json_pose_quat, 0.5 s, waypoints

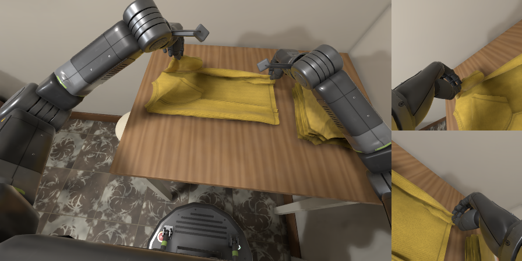R 616 -192 51, 25 0 -97, 97 1 25, 0, tips 16 43 122, 21 57 125, 4 56 125, -12 51 122, -28 53 109. L 607 124 114, 20 -1 -98, -98 1 -20, 0, tips 15 -45 122, 21 -57 125, 4 -54 124, -12 -52 122, -28 -54 109. Base. Camera 141 9 475, 48 7 -87, 12 -99 -2
{"right": {"position": [0.616, -0.192, 0.051], "rotation": [0.090, 0.699, 0.704, 0.090], "gripper": 0.000, "thumb": [0.016, 0.043, 0.122], "index": [0.021, 0.057, 0.125], "middle": [0.004, 0.056, 0.125], "ring": [-0.012, 0.051, 0.122], "little": [-0.028, 0.053, 0.109]}, "left": {"position": [0.607, 0.124, 0.114], "rotation": [0.067, -0.701, 0.706, -0.076], "gripper": 0.000, "thumb": [0.015, -0.045, 0.122], "index": [0.021, -0.057, 0.125], "middle": [0.004, -0.054, 0.124], "ring": [-0.012, -0.052, 0.122], "little": [-0.028, -0.054, 0.109]}, "base": [0.000, 0.000, 0.000]}

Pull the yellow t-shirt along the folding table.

{"right": {"position": [0.604, -0.191, 0.048], "rotation": [0.114, 0.696, 0.700, 0.115], "thumb": [0.017, 0.053, 0.118], "index": [0.020, 0.048, 0.122], "middle": [0.004, 0.052, 0.124]}, "left": {"position": [0.565, 0.123, 0.102], "rotation": [0.090, -0.724, 0.677, -0.090], "thumb": [0.017, -0.054, 0.119], "index": [0.020, -0.049, 0.122], "middle": [0.004, -0.052, 0.123]}}
